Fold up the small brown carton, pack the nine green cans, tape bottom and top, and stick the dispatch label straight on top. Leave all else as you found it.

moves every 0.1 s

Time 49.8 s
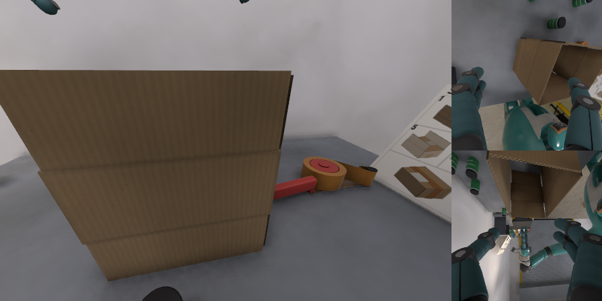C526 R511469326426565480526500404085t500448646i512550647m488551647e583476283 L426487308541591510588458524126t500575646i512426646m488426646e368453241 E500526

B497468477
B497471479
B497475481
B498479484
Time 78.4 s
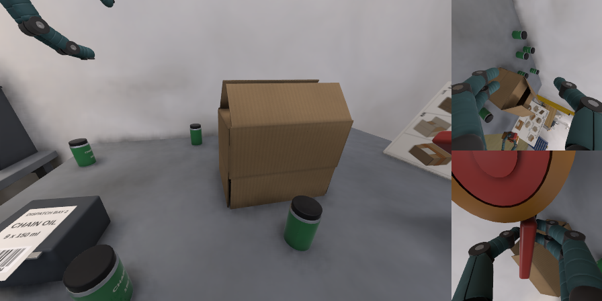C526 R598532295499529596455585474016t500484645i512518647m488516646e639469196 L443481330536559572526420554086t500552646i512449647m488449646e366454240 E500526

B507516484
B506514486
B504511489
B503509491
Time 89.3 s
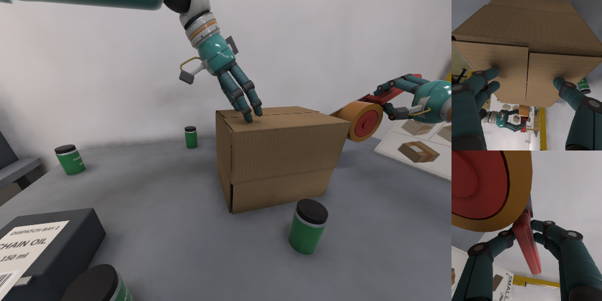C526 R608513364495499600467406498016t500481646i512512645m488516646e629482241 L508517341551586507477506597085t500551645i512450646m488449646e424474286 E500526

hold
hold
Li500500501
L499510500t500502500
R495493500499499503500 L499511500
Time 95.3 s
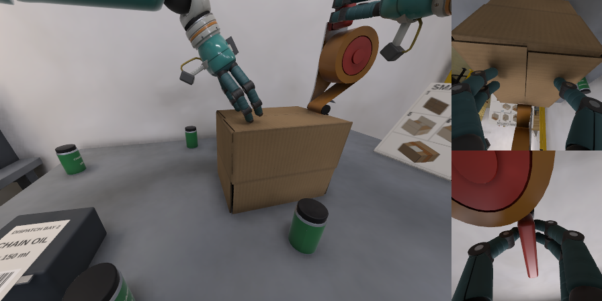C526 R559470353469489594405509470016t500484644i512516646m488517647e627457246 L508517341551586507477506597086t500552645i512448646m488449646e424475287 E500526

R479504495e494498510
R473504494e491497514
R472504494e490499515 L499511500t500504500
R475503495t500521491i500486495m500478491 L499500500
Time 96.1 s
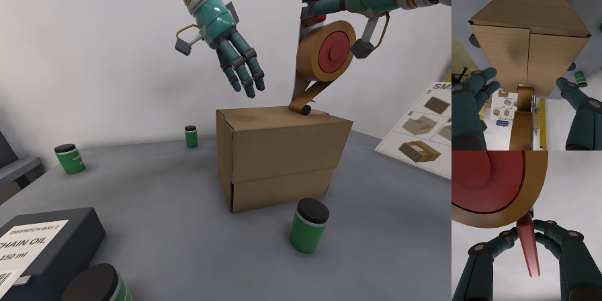C526 R542470348469488594405509470016t500483645i512515646m488518647e621456254 L508502340550586506477506597091t500556646i512447647m488449646e425466287 E500526

R488504497499500499500 L492438499500499497500t500496500
R487504498 L490437499500500497500t500498500
R487504497 L490437499500500497500
R488504497 L491438498500500497500
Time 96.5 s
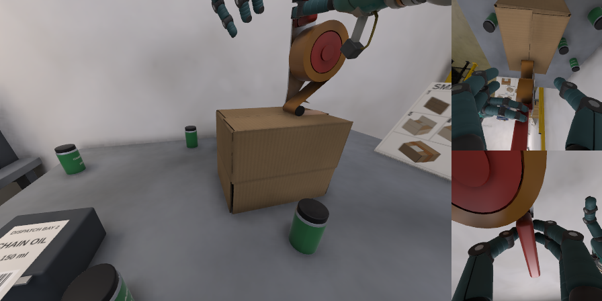C526 R537470347469489594405510470016t500483645i512515646m488518647e618456257 L504473339554584507477506597086t500552645i512449646m488449646e425452285 E500526

R488504497500499499500 L491438498501500498500
R486504497e492499509 L491441499501500498500
R483504496499500499500 L492449499500500498500
R476504494499500498500 L495471499
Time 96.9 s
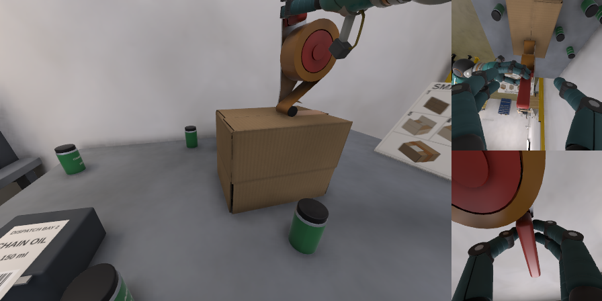C526 R532470345468488594405511470016t500483645i512515646m488518647e615456261 L500450338556582508477506597086t500552645i512449646m488449646e429438282 E500526

R469505492500500497500
R465505491500500496500
R465505491500500496500e474500522 L499502502
R465504491500500497500e472500521
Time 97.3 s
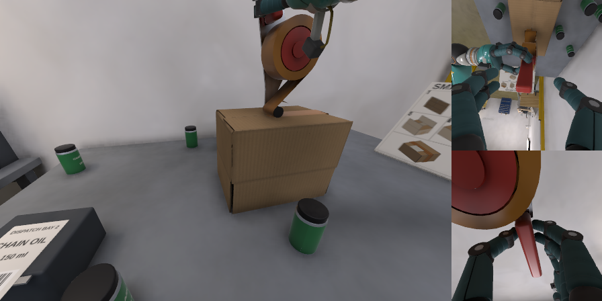C526 R517470341468489594406517470016t500483645i512514646m488518647e606456270 L499445338557582508477506597086t500552645i512449646m488449646e430436281 E500526

R465505491500499497500e471501520
R465505491500499496500e470502518
R465506492500500495500e468503518
R465506491500500496500e466502516
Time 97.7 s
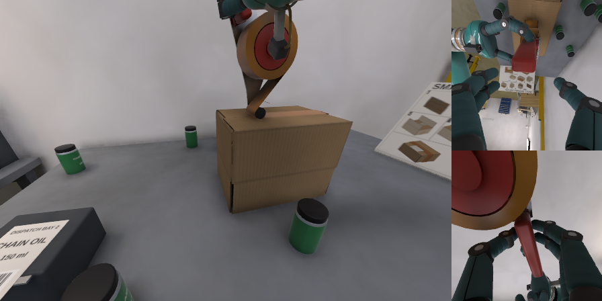C526 R504471338467490594407523470016t500482645i512514646m488518647e593456278 L499445338557582508477506597086t500552645i512449646m488449646e430436281 E500526

R465507491500500496500e466502515
R465506491501500495500e465502513
R466507491500500495500e465502512
R467506491501500494500e466500509
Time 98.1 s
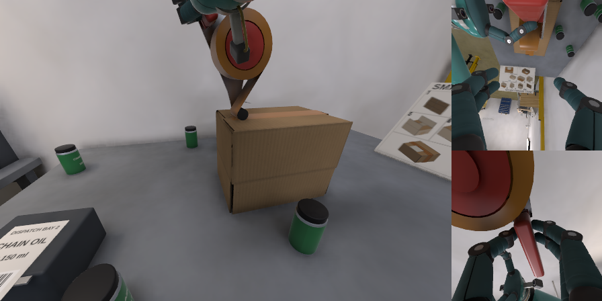C526 R487473334467491594410532471016t500482645i512514646m488518647e578456284 L499445338557582508477506597086t500552645i512449646m488449646e431436281 E500526

R468507492501499492500e467499507
R471506493503499486500i500489495m500478490e470492504
R475507494504500481500e472488502
R477505494505500479500e473485499
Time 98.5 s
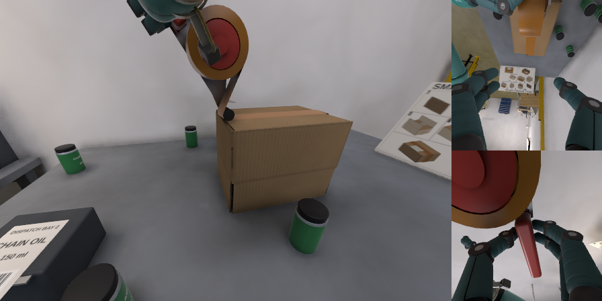C526 R476475331465493593417549472016t500482645i512514646m488517646e564453286 L499445338557582508477507597086t500552645i512449646m488449646e431436281 E500526

R476505494505500479500e472484498
R473511493505500478500i500485495e467488498
R470518493505500478500i500481493m500482492e462494497
R468520492505500478500e459497495
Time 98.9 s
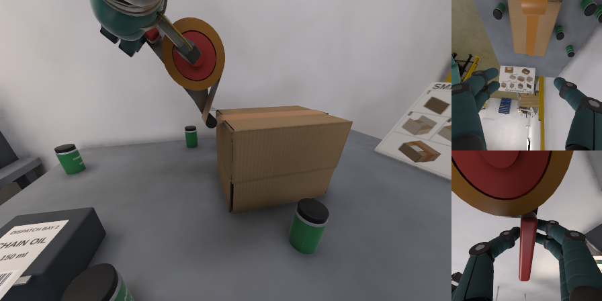C526 R463481328464499593440577478016t500484645i512519647m488516646e550449285 L499445338557582508477507597086t500552645i512449646m488449646e431436281 E500526

R468522492505499477500e459499493 L501503500501500500500
R472531493505499477500e461504493 L507517500504500502500
R477537494506500477500 L513531500508499504500
R480542494506500477500 L517541499511499506500
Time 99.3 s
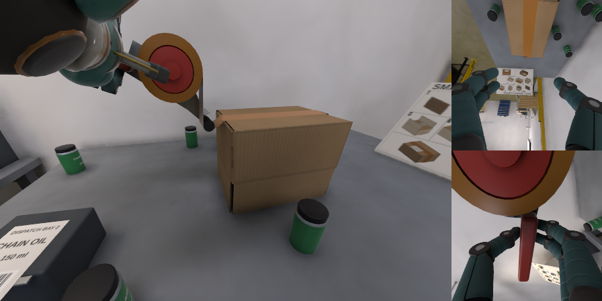C526 R450495325464503593469594485016t500484645i512519647m488516646e532451282 L502452338554583514476500597086t500552645i512449646m488449646e427440282 E500526

R483541495505500478500 L518545498512500506500
R488531496503500483500 L518551498512500506500
R493519498502500489500i500479492 L517557499511500506500
R497509499 L516561499510500506500
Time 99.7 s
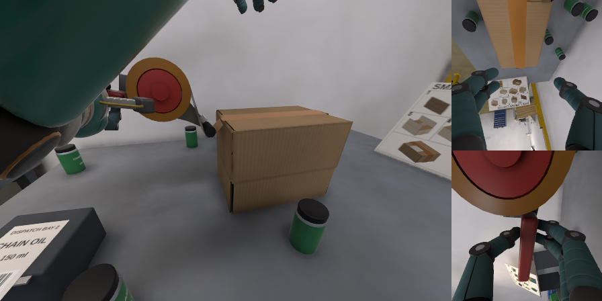C526 R444508323465507593493599490016t500484645i512519647m488516646e522457279 L510474338546584529476480595086t500552645i512449646m488449646e423449284 E500526

L515563498510500505500
L515564498510500505500
R500500499500499498500 L514560498509500505500
L509537498505500503500
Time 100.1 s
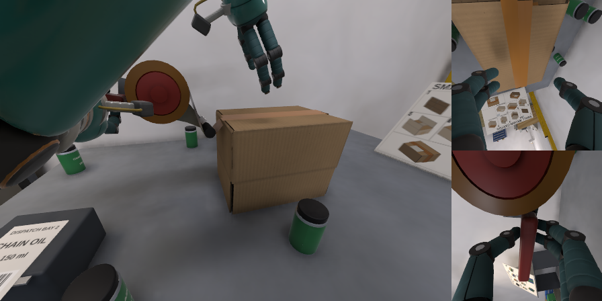C526 R444509323465508593494599490016t500484645i512519647m488516646e522458279 L516501338539582542478464591086t500552645i512449646m488449646e424460286 E500526

R500499500501500499500 L503512499
R500499500
hold
hold
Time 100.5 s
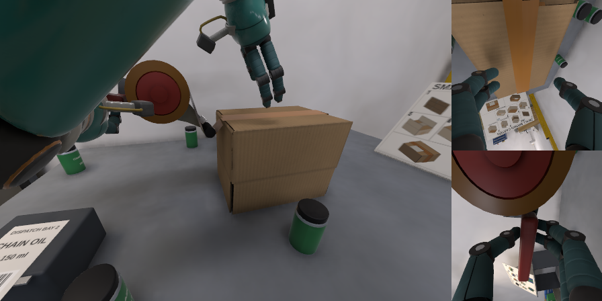C526 R444509323465507593494599490016t500484645i512519647m488516646e522458279 L517504338538582543479463590086t500552645i512449646m488449646e425461286 E500526

hold
R500500499
L500499500
hold
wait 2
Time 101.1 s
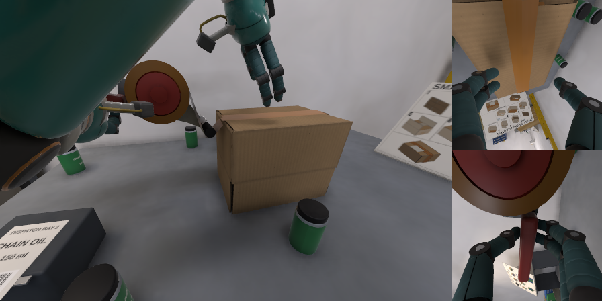C526 R444509323465507593494599490016t500484645i512519647m488516646e522458279 L517504338538582543479463590086t500552645i512449646m488449646e425461286 E500526

R500506501503503493500t500520491i500479491m500483493 L500507500
R499512503506505488500 L500513500
R498515505506506487500 L500515499
R499513505506506488500 L500514499
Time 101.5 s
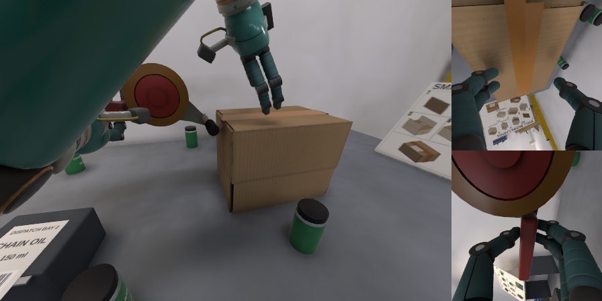C526 R444514324471505596507600496016t500484645i512519647m488516646e516461276 L517508338538582543479463590086t500552645i512449646m488449646e425463286 E500526

R500507502504503492500 L500515500
R501502500501501496500 L500515500
R505500501501500496500e500495499 L500510500
R509502502501500495500e502494501 L500510500
